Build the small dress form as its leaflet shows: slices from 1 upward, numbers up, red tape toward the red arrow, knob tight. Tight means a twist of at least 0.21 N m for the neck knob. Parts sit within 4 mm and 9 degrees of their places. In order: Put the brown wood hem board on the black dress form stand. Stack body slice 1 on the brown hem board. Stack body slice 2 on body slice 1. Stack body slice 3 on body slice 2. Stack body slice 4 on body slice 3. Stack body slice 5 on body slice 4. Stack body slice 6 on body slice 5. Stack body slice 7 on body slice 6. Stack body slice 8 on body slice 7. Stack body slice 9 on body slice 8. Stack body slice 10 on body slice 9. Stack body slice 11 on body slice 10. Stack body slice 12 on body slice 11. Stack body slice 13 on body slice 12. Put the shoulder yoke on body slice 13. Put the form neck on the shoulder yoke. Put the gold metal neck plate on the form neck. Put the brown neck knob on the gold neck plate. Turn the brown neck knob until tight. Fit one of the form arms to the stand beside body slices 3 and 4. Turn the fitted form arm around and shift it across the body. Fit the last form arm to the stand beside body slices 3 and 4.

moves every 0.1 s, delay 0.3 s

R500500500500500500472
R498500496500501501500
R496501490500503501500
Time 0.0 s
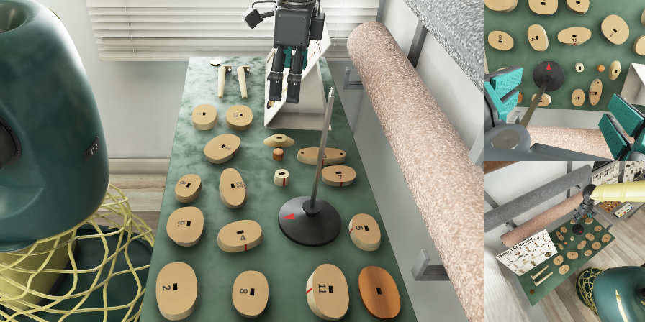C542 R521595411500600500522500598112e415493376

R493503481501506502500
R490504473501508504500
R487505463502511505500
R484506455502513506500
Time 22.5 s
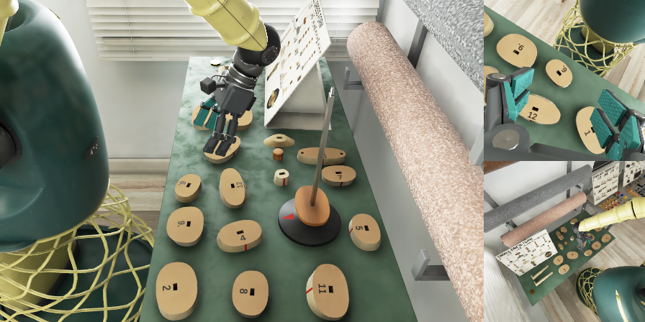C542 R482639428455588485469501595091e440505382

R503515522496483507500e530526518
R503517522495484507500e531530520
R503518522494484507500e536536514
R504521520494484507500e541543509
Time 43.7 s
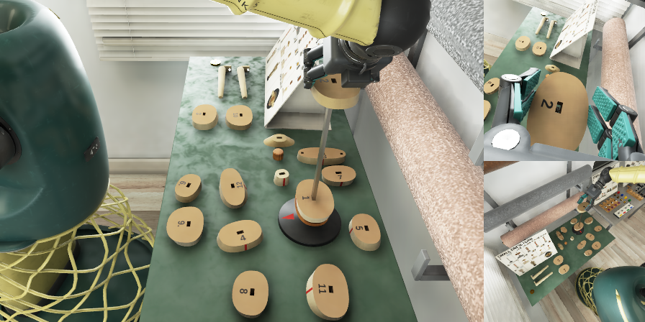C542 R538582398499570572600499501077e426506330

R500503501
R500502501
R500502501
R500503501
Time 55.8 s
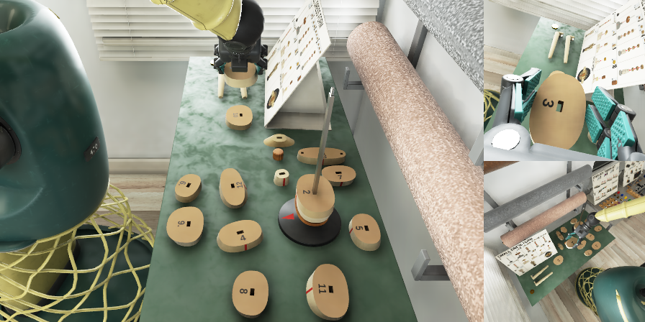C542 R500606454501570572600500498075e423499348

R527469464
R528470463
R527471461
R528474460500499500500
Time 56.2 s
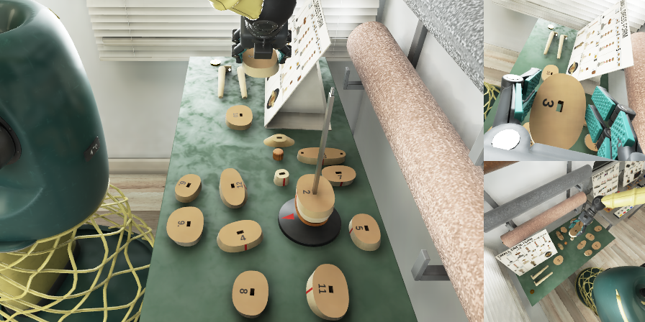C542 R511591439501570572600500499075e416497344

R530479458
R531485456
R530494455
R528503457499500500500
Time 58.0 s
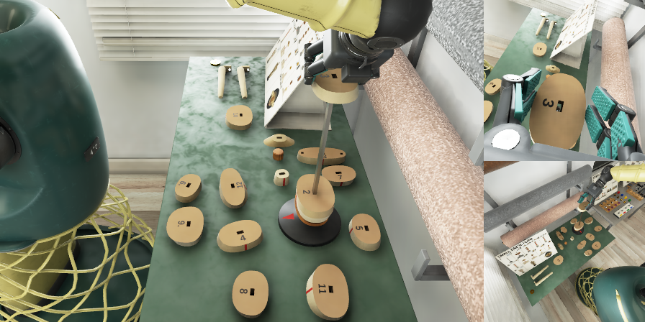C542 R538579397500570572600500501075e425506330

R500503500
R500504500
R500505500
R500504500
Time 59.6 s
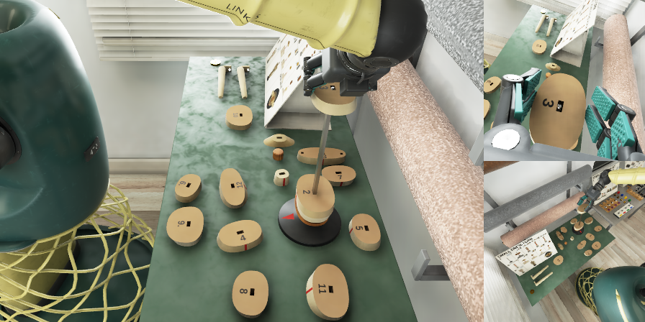C542 R538585397500570572600500501075e427507329

R500505501
hold
hold
hold
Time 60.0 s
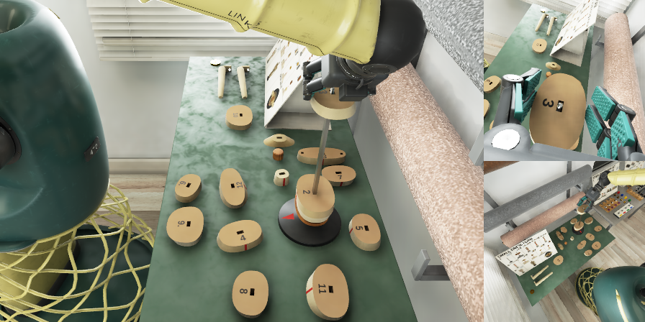C542 R538587397499570572600500501075e428508329

R500500500
hold
R500503500
R500506501
R500511501
R500514500
R500520500e508508492
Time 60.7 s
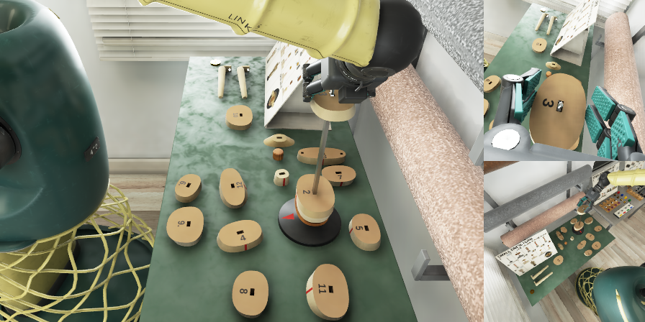C542 R538588397499570572600500501075e428508329

R500525500e510509492
R500528500
R500528501
R500528500
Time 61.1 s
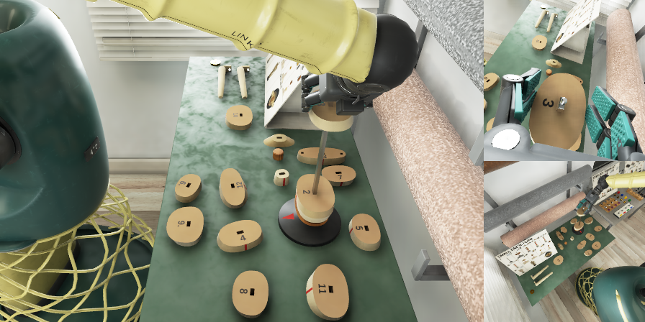C542 R538594397499570571600500501075e431510327

R500528500
R500527500
R499527501
R499528501
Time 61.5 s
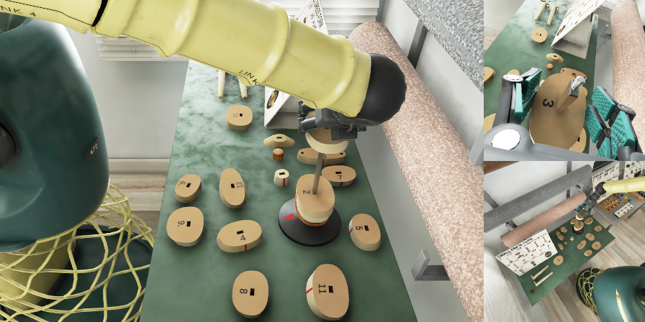C542 R538607397499570572600500501075e435514325

R500528500
R500528500
R500528500
R500529500
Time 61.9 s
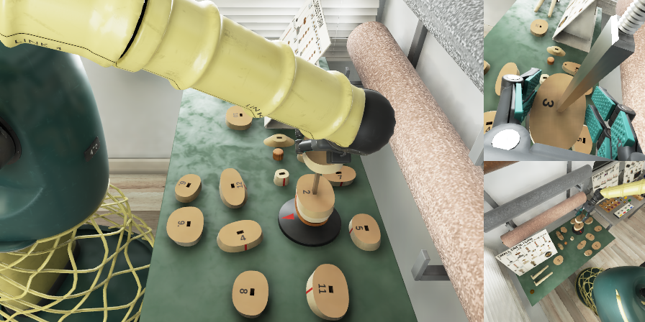C542 R538619397499570572600500501075e440518323

R500527500
R500524500
R500519500
R500515500
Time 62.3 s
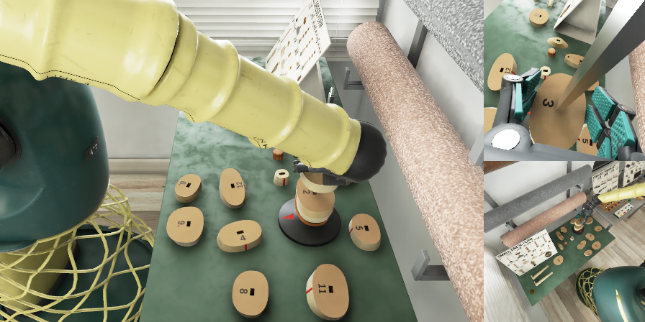C542 R538631397499570572600500501075e446523321

R500511501
R500507501
R500505500
hold
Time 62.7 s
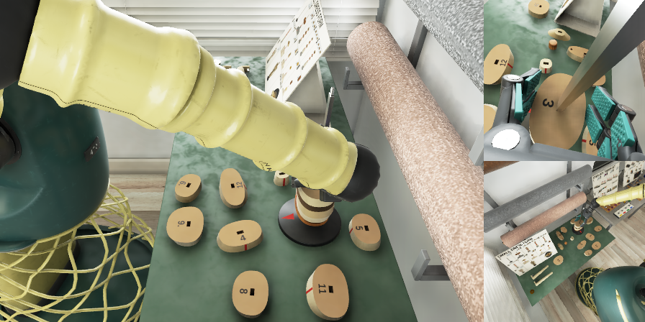C542 R538640397499570572600500501075e450527320

R500501500
hold
hold
R500500501500499500514
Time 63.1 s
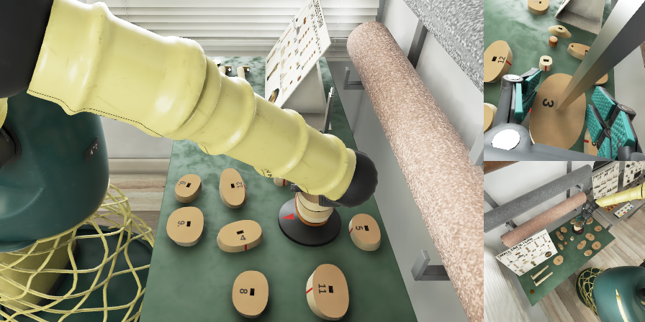C542 R538643397499570572600500501075e451528320

R500500501500499500510
R500500500500500500500
hold
hold
hold
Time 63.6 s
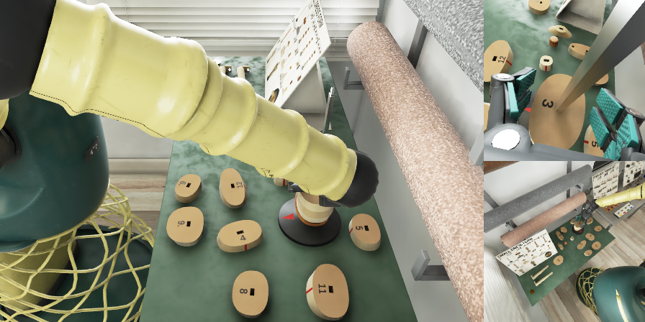C542 R538643398499570572600500501089e451529320

R500498494
R500496487
R500493477
R501490468
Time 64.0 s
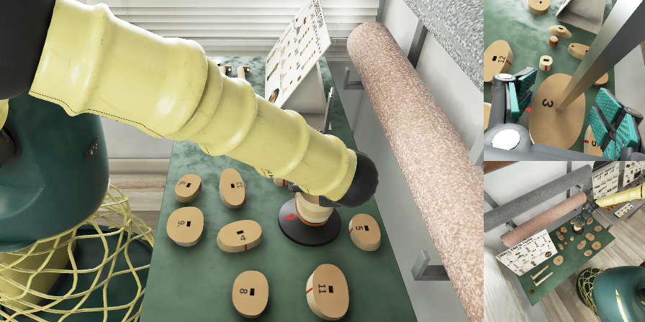C542 R538643397499570572600500501085e451529320

R498488460498498500500e485496487
R494488458494495500500e485492493
R490490468490491499500e488486507
R487495480488489499500
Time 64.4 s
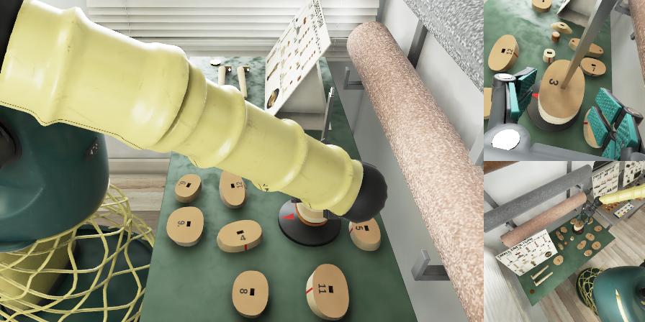C542 R538639386499570571600500501085e447528316

R486497489486488499500
R485499491486487498500
R484499494486487497500
R485500496486487497500
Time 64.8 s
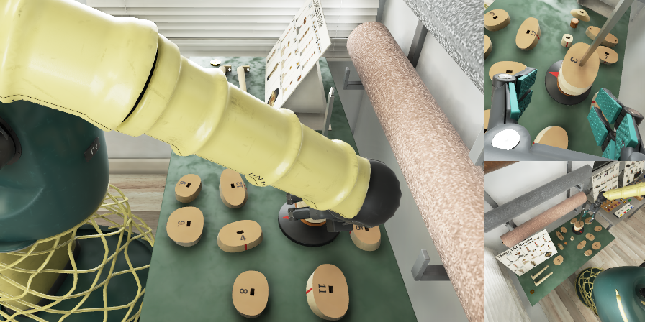C542 R534636373492579561599500514085e442523317

R485499497486487496500
R485500498487487495500
R485501499487487495500
R486501499487487494500
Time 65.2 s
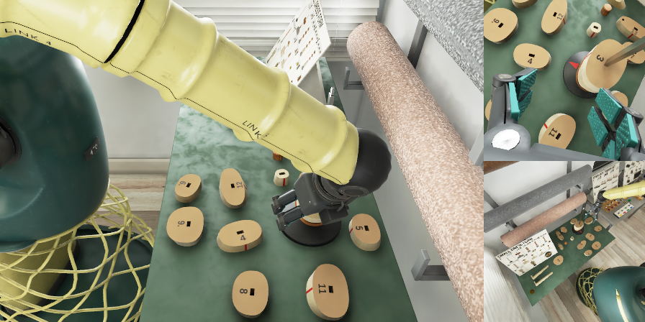C542 R527636370486590541595500532085e439515328

R488502500488487494500
R488502501489487494500
R489503501490487493500
R490503502490486493500
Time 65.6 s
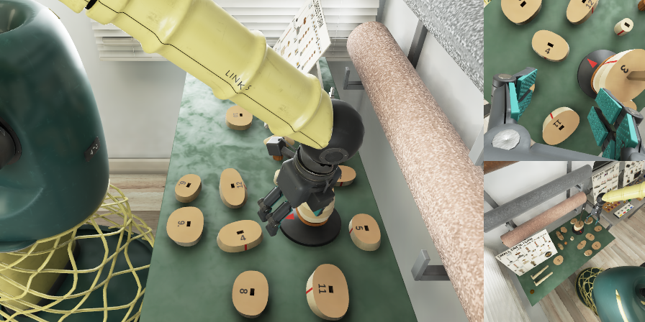C542 R521636369488597522587499550085e435507340

R490503503491486492500
R491504504492486492500
R491504504492486492500
R492505504493486492500e489492517
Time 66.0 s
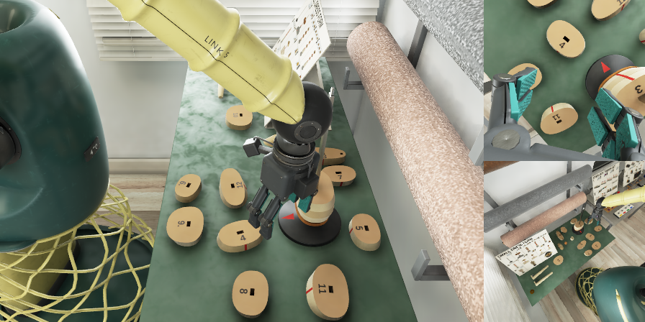C542 R517637370496600505575500567085e430502351

R493506505494486491500e489493515
R493507505494485491500e489493517
R493506507495485491500
R494505508495485491500
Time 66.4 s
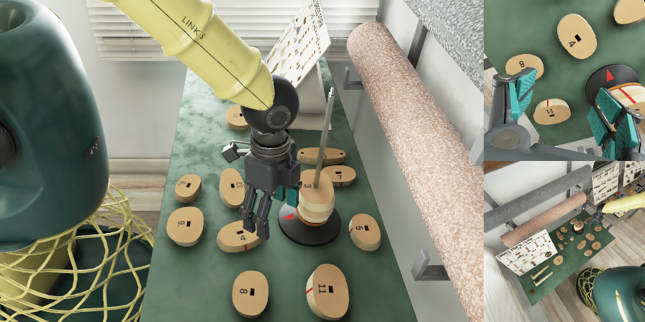C542 R513640372508600495559500581085e425498359

R495507507496485491500
R495507507497485491500
R495508507497485491500
R496508508498485491500
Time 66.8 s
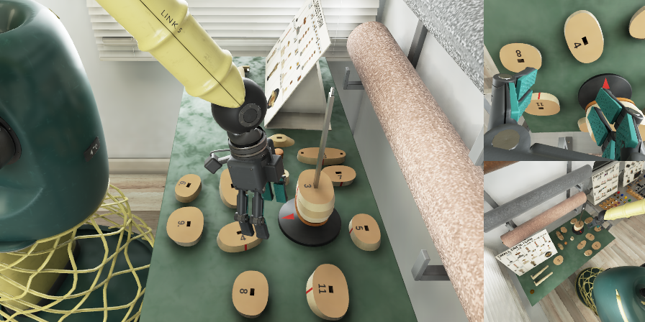C542 R511643374523597490539500592085e421495367

R496508509498485491500
R496509508499484491500
R496509509500484490500
R496510509500485490500
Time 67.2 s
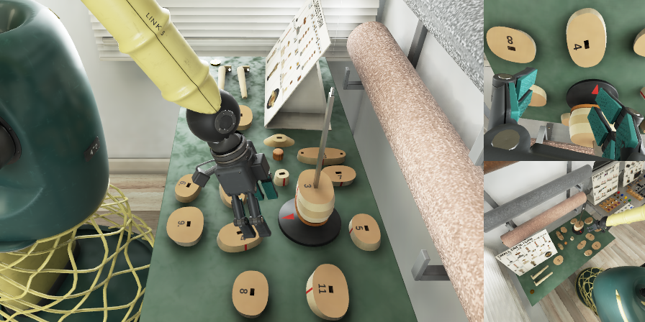C542 R509646378538592494517500599085e419494375

R495511509500485491500
R494512509501484491500
R494514508502484491500
R493517508502485491500e525512505
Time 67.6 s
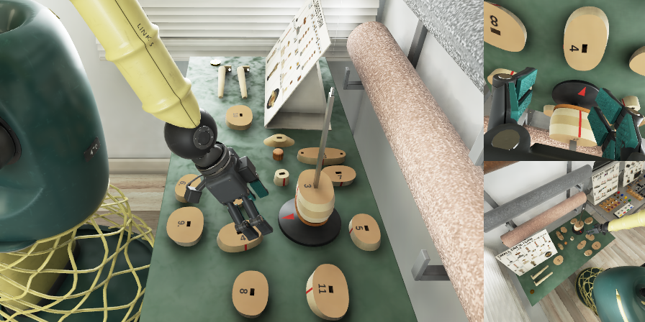C542 R507650382551586503493500600085e420495386

R492521507502488493500e530513493
R493523502502492495500e531514487
R494521500e527513483
R496517499e520510481
